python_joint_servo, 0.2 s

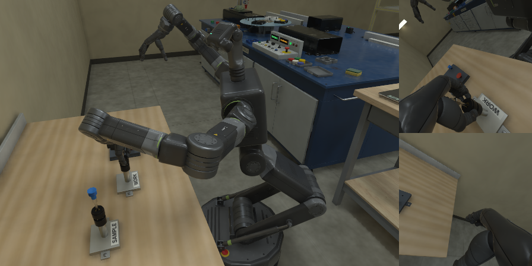R joints 133 51 -74 105 -88 104 -125, 450 -222 1153, 0 0 -100, 100 0 0, 96, tips 15 -12 123, 21 106 124, 4 106 125, -13 107 122, -28 104 102. L joints 133 69 -114 86 137 -86 -72, 458 351 974, 1 -2 -100, -1 100 -2, 23, tips 24 -27 124, 24 -67 125, 5 -64 125, -10 -43 56, -22 -42 51. Torso joints 180. Camera 147 1084 1525, 5 -85 -52, -100 -6 -1
right.servo_j([2.328, 0.886, -1.284, 1.841, -1.540, 1.815, -2.189])
right.gripper.move(0.096)
right.move_thumb(0.015, -0.012, 0.123)
right.move_index(0.021, 0.106, 0.124)
right.move_middle(0.004, 0.106, 0.125)
right.move_ring(-0.013, 0.107, 0.122)
right.move_little(-0.028, 0.104, 0.102)
left.servo_j([2.325, 1.200, -1.984, 1.509, 2.392, -1.506, -1.255])
left.gripper.move(0.023)
left.move_thumb(0.024, -0.027, 0.124)
left.move_index(0.024, -0.067, 0.125)
left.move_middle(0.005, -0.064, 0.125)
left.move_ring(-0.010, -0.043, 0.056)
left.move_little(-0.022, -0.042, 0.051)
torso.move(0.180)

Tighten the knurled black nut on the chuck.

right.servo_j([2.327, 0.886, -1.285, 1.840, -1.541, 1.814, -2.190])
left.servo_j([2.324, 1.195, -1.985, 1.506, 2.393, -1.517, -1.259])
left.gripper.move(0.009)
left.move_thumb(0.010, -0.051, 0.115)
left.move_index(0.022, -0.052, 0.121)
left.move_middle(0.006, -0.053, 0.120)
left.move_ring(-0.010, -0.042, 0.056)
left.move_little(-0.021, -0.041, 0.051)
